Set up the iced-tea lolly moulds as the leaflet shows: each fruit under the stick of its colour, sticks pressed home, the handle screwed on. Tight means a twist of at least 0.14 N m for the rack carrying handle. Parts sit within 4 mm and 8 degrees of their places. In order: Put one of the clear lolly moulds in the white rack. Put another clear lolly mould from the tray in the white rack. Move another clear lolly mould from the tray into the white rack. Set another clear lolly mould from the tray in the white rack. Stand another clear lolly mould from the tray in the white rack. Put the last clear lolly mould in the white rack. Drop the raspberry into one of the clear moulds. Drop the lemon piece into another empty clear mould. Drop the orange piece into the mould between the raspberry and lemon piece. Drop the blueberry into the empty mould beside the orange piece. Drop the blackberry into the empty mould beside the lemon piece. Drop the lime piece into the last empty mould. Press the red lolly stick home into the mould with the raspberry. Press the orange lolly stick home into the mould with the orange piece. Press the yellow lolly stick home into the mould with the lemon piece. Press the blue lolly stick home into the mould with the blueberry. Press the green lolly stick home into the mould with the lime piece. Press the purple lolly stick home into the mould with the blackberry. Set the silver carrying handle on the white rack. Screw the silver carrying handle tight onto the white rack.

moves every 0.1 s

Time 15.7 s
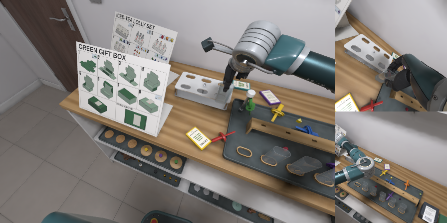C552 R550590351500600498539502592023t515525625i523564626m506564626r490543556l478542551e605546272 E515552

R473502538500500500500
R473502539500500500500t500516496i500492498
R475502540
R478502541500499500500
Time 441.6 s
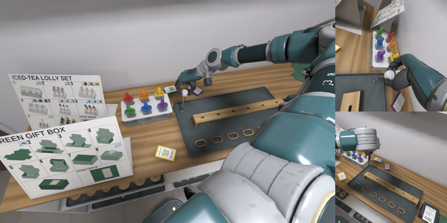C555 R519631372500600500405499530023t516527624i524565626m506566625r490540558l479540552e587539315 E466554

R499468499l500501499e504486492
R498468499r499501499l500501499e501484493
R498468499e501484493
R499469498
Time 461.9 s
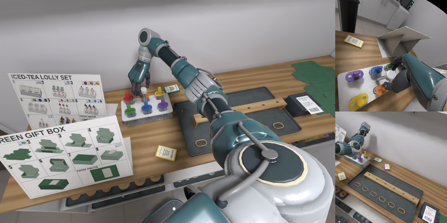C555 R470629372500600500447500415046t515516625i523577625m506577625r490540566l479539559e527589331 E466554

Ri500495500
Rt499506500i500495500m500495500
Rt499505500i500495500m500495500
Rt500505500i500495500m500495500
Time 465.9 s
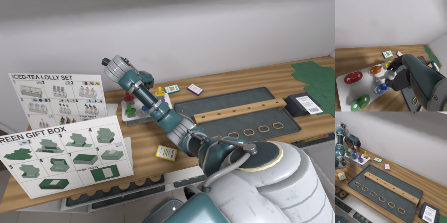C555 R470630373500600500560500580025t515526624i524566626m506566625r490543556l478542550e513618306 E466554

R501500498t501512497i498494498
Rt501513497i498493498m500494498
Rt500508498i499496499m500496499
Rt500501500i500499500m500499500
Rt500499500i501501500m500501500
Rt500499500i500502500m500502500
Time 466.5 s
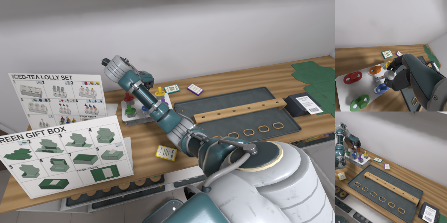C555 R470630373500600500561500580027t516525625i525567626m506567625r490543556l478542550e513618305 E466554

Rt500498500i500502500m500503500
Rt500498500i500503500m500503500
Rt499493500i500508500m500507500r500498502l500498502
Rt499492500i499509500m500508500r500499503l500499503
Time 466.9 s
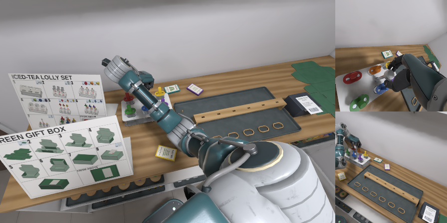C555 R470630373500600500560500580038t516520625i525573626m506573625r490542557l478541551e513618305 E466554

Rt499494500r500498507l501498506
Rl500500504
Rl500500502
Rm501500500r500500502l500500502
R499499498500497500500i500499500r500500502
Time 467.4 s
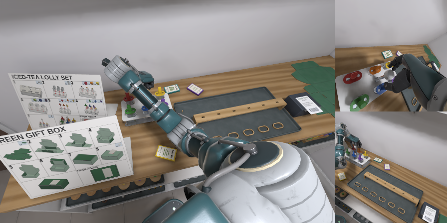C555 R470630373500600500560500580046t515516625i524578626m506577625r490540563l478540556e513618305 E466554

R499499498500489500500r500500502
R500499498500478500500r500500502l500500501
R501498498501466500500l501499502
R501498498501459500500r500500501
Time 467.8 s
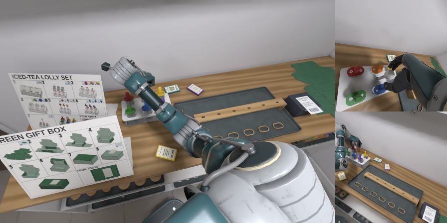C555 R470630373501600500534500594046t515516625i524577626m507577625r490540565l478540558e521620305 E466554

R501498498500456500500
R500498498500455501500
R499498499500455501500
R499499499500455501500
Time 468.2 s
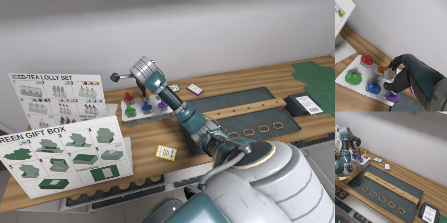C555 R469629373501600500472500596046t515516625i524577626m507577625r490540566l479539559e536620306 E466554

R500499499500455501500
R501499498500455501500
R501499499500456501500
R500499499499456501500
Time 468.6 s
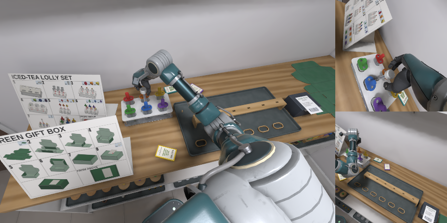C555 R469629372501600501420500559046t515516625i524577626m507577625r490540566l479539559e546614311 E466554

R499499499499455500500
R499498499500455501500
R499498499500455501500
R500499499499455500500
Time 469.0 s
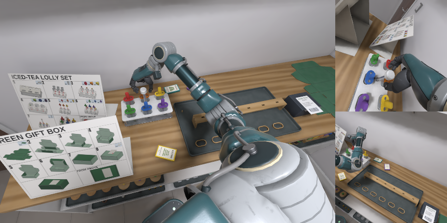C555 R469629372500600501400500499046t515516625i524577626m507577625r490540566l479539559e545606319 E466554

R500499499500455500500
R500499499500456501500
R500498498500456500500
R499498498500458500500
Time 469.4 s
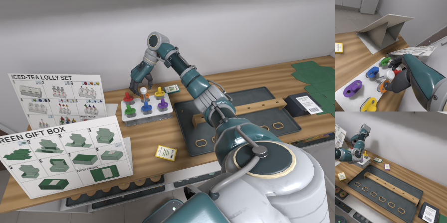C555 R469629372500600500421500439046t515516625i524577626m507577625r490540566l479539559e534597327 E466554

R499498498500466500500e474473515
R500499498500478500500e486478511
R501499498500490500500e494487506
R501499498500497500500
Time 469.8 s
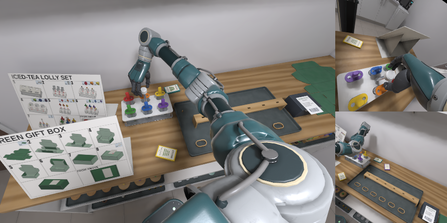C555 R470629372499600500446499416046t515516625i524577626m507577625r490540566l479539559e528589331 E466554

hold
hold
Rt500505500i500494500m500495500
Rt500506500
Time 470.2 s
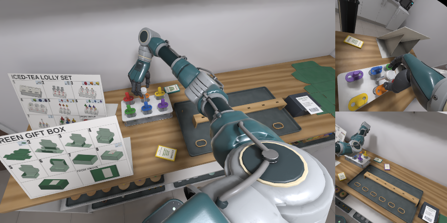C555 R470629372499600499447499415041t515518625i524574626m507575625r490540566l479539559e528588331 E466554

Rt500506500i500494500m500495500
Rt500505500i500494500m500495500
Rt500505500i500494500m500495500
Rt500505500i500493500m500495500
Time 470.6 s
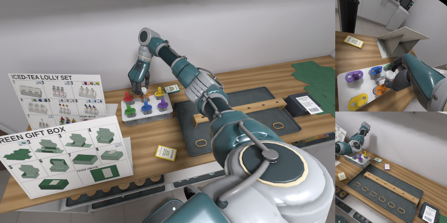C555 R470629372499600499447499415029t515524625i524567626m507569625r490540566l479539559e528588331 E466554

Rt500506500i500493500m500495500
Rt500502500i500498500m500499500
Rt500507498i499496498m500498499
Rt501512497i499495498m499496498r500500497l500500498
Rt501515496i499493498m499494498
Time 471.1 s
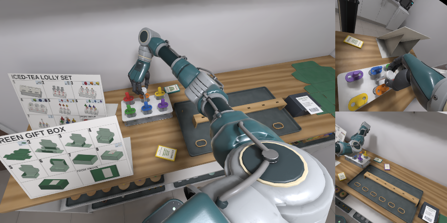C555 R470629372499600499447499415025t515526625i524565626m506567625r490540564l479539558e527588331 E466554

Rr500500497l501500497
R500499498501502500500i499491498m500494498r500500497
R499499498501509500500r500500497l501501497
R500500498500517500500m500494498r500500497
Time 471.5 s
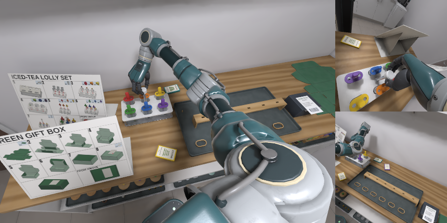C555 R469629372500600500440500420024t515526625i524564626m506566625r490540561l479540555e529589331 E466554

R500500498500525500500
R500500498500531500500t502515496r500501497l500500498
R500500499500533500500
R500500499500533500500
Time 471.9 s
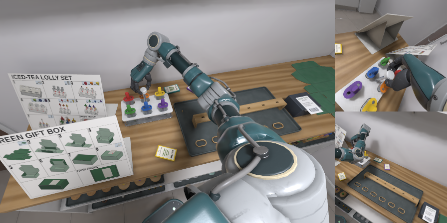C555 R469629372500600500412500453024t514526624i524564626m506566625r490541558l479540553e539596327 E466554

R500500499500534500500r499501498l500501498
R500500498500534500500
R500500498500533500500
R500500498501533500500t503514497r500502499l500501499
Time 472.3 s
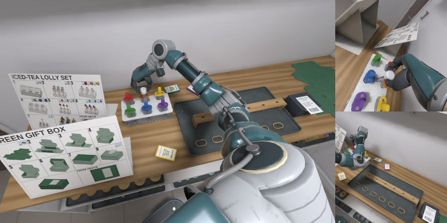C555 R469629372500600500400500500024t514526624i524564626m506566625r490542556l479541551e549601322 E466554

R500500498501534500500
R500500498500534500500
R500500498500533500500
R500500498500533500500
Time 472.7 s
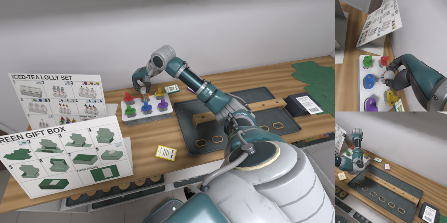C555 R469629373499600501411499546024t515527625i524564626m506567625r490543556l478542551e554605317 E466554

R500500498500533500500
R500500498500534499500
R500500498500534499500
R500500498500534500500
